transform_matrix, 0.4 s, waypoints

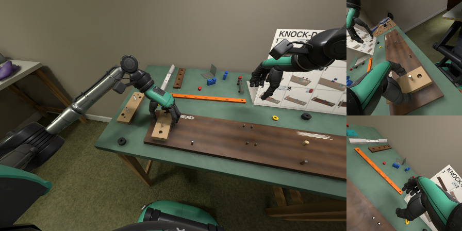R 533 -191 151, 0 -1 -100, 97 25 0, 52, tips 15 13 124, 21 80 125, 4 80 125, -12 81 122, -28 83 110. L 413 121 52, -22 -3 -98, 0 100 -3, 52, tips 15 -13 124, 23 -80 126, 6 -80 126, -10 -43 56, -22 -42 51. Base. Head 12 42. Camera 142 17 426, 63 15 -76, 21 -98 -3
right matrix: -0.254 0.967 0.000 0.533 0.967 0.254 -0.005 -0.191 -0.005 -0.001 -1.000 0.151; gripper: 0.052; thumb: 0.015 0.013 0.124; index: 0.021 0.080 0.125; middle: 0.004 0.080 0.125; ring: -0.012 0.081 0.122; little: -0.028 0.083 0.110
left matrix: -0.977 -0.001 -0.215 0.413 0.005 1.000 -0.028 0.121 0.215 -0.028 -0.976 0.052; gripper: 0.052; thumb: 0.015 -0.013 0.124; index: 0.023 -0.080 0.126; middle: 0.006 -0.080 0.126; ring: -0.010 -0.043 0.056; little: -0.022 -0.042 0.051
base: 0.000 0.000 0.000
head: 0.210 0.732

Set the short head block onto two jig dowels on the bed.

left matrix: -0.976 -0.001 -0.216 0.412 0.005 1.000 -0.028 0.122 0.216 -0.028 -0.976 0.046; gripper: 0.036; thumb: 0.016 -0.025 0.123; index: 0.023 -0.074 0.125; middle: 0.006 -0.073 0.124; ring: -0.010 -0.042 0.056
head: 0.210 0.730
